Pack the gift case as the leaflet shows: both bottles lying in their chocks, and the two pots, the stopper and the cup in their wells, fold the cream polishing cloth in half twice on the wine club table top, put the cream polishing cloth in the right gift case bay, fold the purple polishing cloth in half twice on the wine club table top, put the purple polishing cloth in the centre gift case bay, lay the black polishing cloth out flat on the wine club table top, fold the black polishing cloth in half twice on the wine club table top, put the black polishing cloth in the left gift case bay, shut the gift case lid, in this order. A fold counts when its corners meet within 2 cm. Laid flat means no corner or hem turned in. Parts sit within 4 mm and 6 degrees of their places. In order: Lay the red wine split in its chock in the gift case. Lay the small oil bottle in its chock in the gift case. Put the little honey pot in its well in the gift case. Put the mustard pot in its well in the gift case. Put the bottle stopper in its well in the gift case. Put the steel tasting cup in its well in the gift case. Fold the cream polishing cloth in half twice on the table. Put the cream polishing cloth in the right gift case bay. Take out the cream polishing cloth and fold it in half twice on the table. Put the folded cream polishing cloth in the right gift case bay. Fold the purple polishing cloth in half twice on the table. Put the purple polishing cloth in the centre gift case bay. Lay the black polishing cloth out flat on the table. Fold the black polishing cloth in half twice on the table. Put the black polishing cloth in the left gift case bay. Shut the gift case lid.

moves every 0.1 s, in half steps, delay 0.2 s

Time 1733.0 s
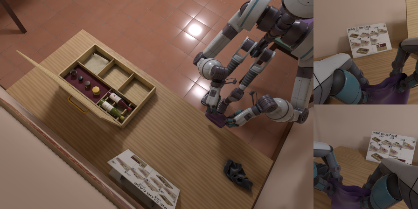C566 R615797372529590469441491420000t521544655i530565656m506564655e616833493 L634798357461590518559510580000t521453654i530433656m506435655e770815378

R497466495507500495500 L495466493507500495500
R495466493507500495500 L494466495505502494500
R494468495507500495500 L495468496504502495500
R497476495 L496474498505500497500
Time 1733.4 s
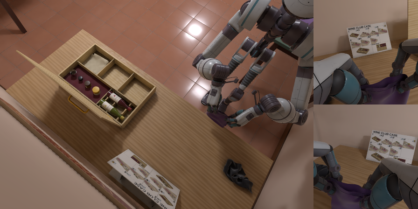C566 R614790371532591473440497420000t521544655i530565656m506564655e613828485 L634790356464590523559504580000t521453654i530433656m506435655e764811374

R499482498503500498500 L498482497
R502490499
hold
hold
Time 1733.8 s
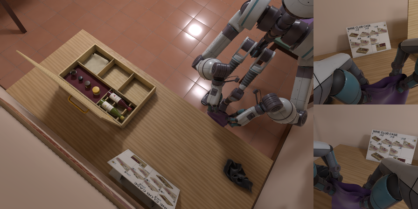C566 R614786370534591475440501420000t521544655i530565656m506564655e610825479 L633786355466591525560501580000t521453654i530433656m506435655e759807370

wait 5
B500498500
B500496500
B500494500
B500492500
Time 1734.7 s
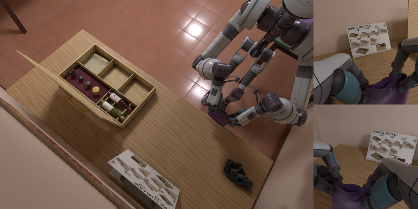C566 R614786370534591475440501420000t521544655i530565656m506564655e610824479 L633786356465590525560501580000t521453654i530433656m506435655e759807370

B500489500
B500487500
B500486500
B500484500
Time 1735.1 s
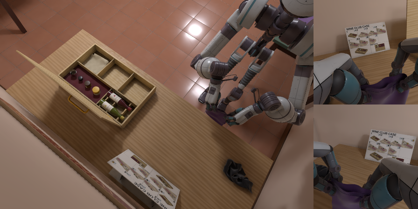C566 R611786372534591475440501420000t521544655i530565656m506564655e608824481 L630786358465590525560501580000t521453654i530433656m506435655e757807372

B500482500
B500480500
B500478500
B500476500
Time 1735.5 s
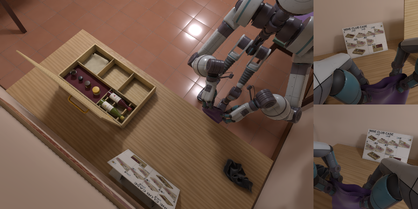C566 R605786376534591475440501420000t521544655i530565656m506564655e602824484 L624786362465590525560501580000t521453654i530433656m506435655e751807376

B500474500
B500473500
B500472500
B500470500
